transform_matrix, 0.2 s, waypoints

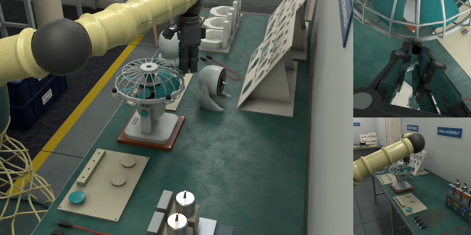R 765 152 201, 0 0 -100, -39 92 0, 13. Base. Camera 913 -1041 844, -13 81 -57, 99 15 -1
matrix: -0.922 -0.388 -0.004 0.765 -0.388 0.922 -0.001 0.152 0.004 0.000 -1.000 0.201; gripper: 0.013
base: 0.000 0.000 0.000

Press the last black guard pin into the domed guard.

matrix: -0.922 -0.387 0.001 0.766 -0.387 0.922 0.001 0.153 -0.001 0.001 -1.000 0.204; gripper: 0.007
